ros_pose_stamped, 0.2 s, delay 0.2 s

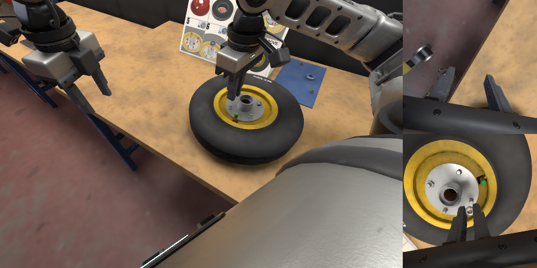R 341 -284 127, 0 0 -100, -27 96 0, 12. L 466 11 153, 0 0 -100, 65 -76 0, 50. Base. Head -32 54. Camera 102 -38 408, 50 -31 -81, -53 -85 0
right_pose: {position: {x: 0.3407, y: -0.2845, z: 0.1274}, orientation: {x: -0.138, y: 0.990, z: -0.002, w: 0.000}}
right_gripper: {position: 0.0119}
left_pose: {position: {x: 0.4659, y: 0.0107, z: 0.1525}, orientation: {x: -0.938, y: -0.347, z: -0.001, w: 0.001}}
left_gripper: {position: 0.0504}
base: {forward: 0.0000, left: 0.0000, turn_left: 0.000}
head: {pan: -0.557, tilt: 0.943}

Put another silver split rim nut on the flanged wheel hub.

right_pose: {position: {x: 0.3409, y: -0.2822, z: 0.1176}, orientation: {x: -0.172, y: 0.985, z: 0.000, w: -0.001}}
right_gripper: {position: 0.0003}
left_pose: {position: {x: 0.4658, y: 0.0105, z: 0.1521}, orientation: {x: -0.938, y: -0.347, z: -0.001, w: 0.001}}
